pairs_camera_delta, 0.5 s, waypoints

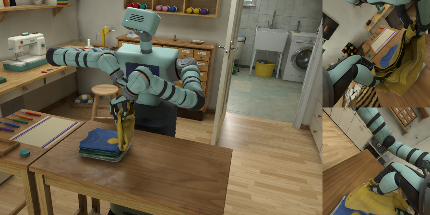R -133 -25 1214, -1 92 38, 96 12 -26, 1, tips 11 28 105, 14 41 105, 4 43 106. L -166 42 1097, -1 92 39, 97 11 -22, 0, tips 12 -28 105, 22 -40 105, 4 -41 106. Base. Camera 689, 5 -92 -40

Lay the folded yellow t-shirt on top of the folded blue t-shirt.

R: position x=-122 y=+53 z=+45 rotation rx=-3.3 ry=+2.7 rz=-14.0 grip=-1 thumb thumb_x=+3 thumb_y=+18 thumb_z=-6 index index_x=+2 index_y=-10 index_z=-4 middle middle_x=+0 middle_y=-5 middle_z=-3 | L: position x=-113 y=+47 z=+39 rotation rx=-0.4 ry=-10.8 rz=-21.2 grip=-1 thumb thumb_x=+3 thumb_y=-20 thumb_z=-7 index index_x=-6 index_y=+10 index_z=-5 middle middle_x=+0 middle_y=+7 middle_z=-4 | base forward=+0 left=+0 turn_left=+0.0
